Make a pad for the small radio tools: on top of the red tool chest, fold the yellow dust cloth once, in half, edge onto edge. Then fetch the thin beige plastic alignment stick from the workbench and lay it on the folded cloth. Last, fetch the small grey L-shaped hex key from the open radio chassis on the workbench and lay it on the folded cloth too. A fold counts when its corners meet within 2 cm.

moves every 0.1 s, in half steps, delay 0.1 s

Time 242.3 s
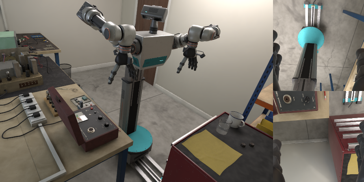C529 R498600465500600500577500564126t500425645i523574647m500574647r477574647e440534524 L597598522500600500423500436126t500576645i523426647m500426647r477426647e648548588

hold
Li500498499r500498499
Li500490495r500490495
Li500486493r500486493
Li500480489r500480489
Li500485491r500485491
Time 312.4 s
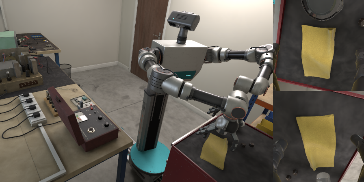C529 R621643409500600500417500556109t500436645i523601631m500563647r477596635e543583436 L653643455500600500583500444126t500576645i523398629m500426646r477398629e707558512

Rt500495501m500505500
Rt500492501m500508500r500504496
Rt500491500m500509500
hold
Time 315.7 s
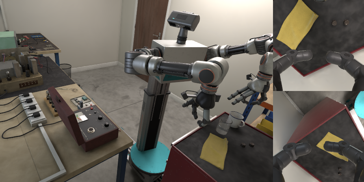C529 R581607398500600500488500599018t500480629i523600631m500516631r477598633e512567441 L664607444500600501600500502019t500520629i523398629m500483631r477398629e704544517

Rt500502500m500501500r500505496 L495498503498500499500t500500499i500499500m500501499r500500501 B486495475
Rt500502499m500498499r500504497 Lt500498500m500498501 B483494469
Rt500502501i500504496m500502501r500502498 Li500499499 B479493463
Ri500504496 B475491456
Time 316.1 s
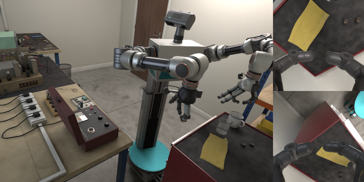C529 R561607404500600500497500600015t500481628i523599632m500514630r477602630e499567451 L649607443500600500600500494017t500519628i523398630m500485630r477398630e696544514

Li500498498r500498498 B471488450
Rt500501500 B468485445
B465482440
B462478435
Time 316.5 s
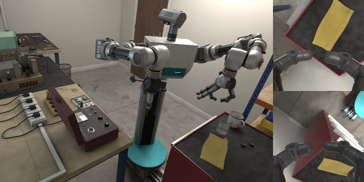C529 R526607421500600500513500599015t500482629i523599632m500515631r477603629e472567475 L618608445500600500597500478017t500518629i523399631m500484631r477399631e677544507

B459474431
B457471428
B457466425
B458461422
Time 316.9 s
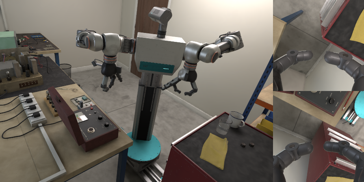C529 R470607456500600500537500593015t500483629i523599632m500515631r477603629e429567527 L566607457500600500589500455017t500518629i523399631m500484631r477399631e634544503

B458458420
B459454418
B462451418
B464448418
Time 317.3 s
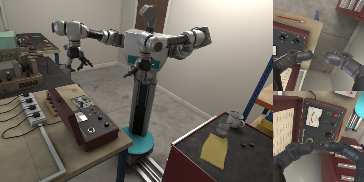C529 R417608503500600500559500581015t500483629i523599632m500515631r477603629e395567581 L510608480501600500575500434017t500518629i523399631m500484631r477399631e588544507

B468446418
B473445418
B477446420
B481447423
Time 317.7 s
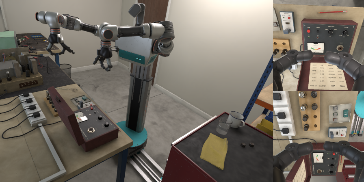C529 R372608558500600500577500564015t500483629i523599632m500515631r477603629e371567640 L456607513501600500556500417017t500518629i523399631m500484631r477399631e539544519

B485449425
B489451428
B493454432
B495457437
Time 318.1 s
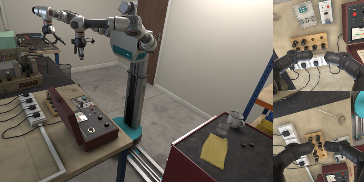C529 R341607611500600500589500545015t500483629i523599632m500515631r477603629e358567690 L413607548501600500536500407017t500518629i523399631m500484631r477399631e495544536

B498461442
B500466447
B501471452
B502475457
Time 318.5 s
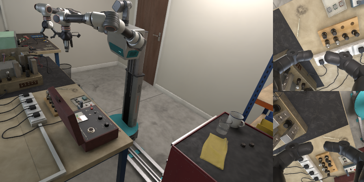C529 R325608647500600500595500531015t500483629i523599632m500515631r477603629e354567719 L387607574501600500522499402017t500518629i523399631m500484631r477399631e470544548

B502479464
B502483471
B502487477
B502491484
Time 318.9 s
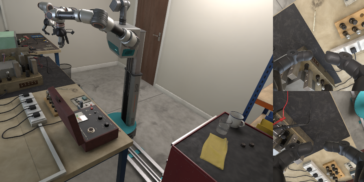C529 R318607672500600500598500521015t500483629i523599632m500515631r477603629e354567743 L372607593500600500511499401017t500518629i523399631m500484631r477399631e450544559

B501495491
hold
hold
L504516495
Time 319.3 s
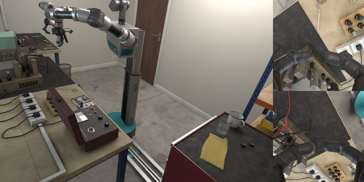C529 R317607677500600500598500519015t500483629i523599632m500515631r477603629e354567749 L368607597500600500509500400017t500518629i523399631m500484631r477399631e444544563

L505536494
L509558492
L510578490
L512590489
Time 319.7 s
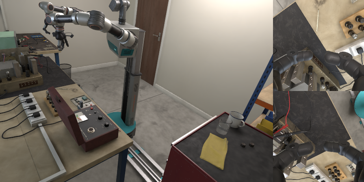C529 R317607677500600500598500519015t500483629i523599632m500515631r477603629e354567749 L370617596500600500509500400017t500518629i523399631m500484631r477399631e444547560

L509596489502502501500
L508598493
L505598497
L503594497
